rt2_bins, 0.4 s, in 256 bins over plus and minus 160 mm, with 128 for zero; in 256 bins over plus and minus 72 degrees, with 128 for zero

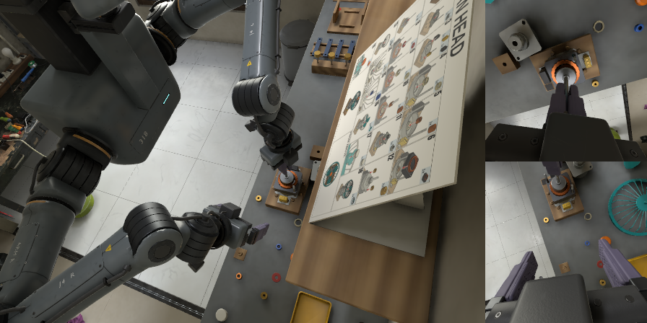R 413 -187 218, 8 49 -87, 99 -17 0, 94. L 446 2 150, 1 0 -100, -50 -87 0, 7. Base. Camera 631 -364 907, -34 40 -85, 91 36 -20

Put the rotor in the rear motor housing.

0 128 128 128 128 128 128 0 129 129 127 128 128 128 254 128 128 128
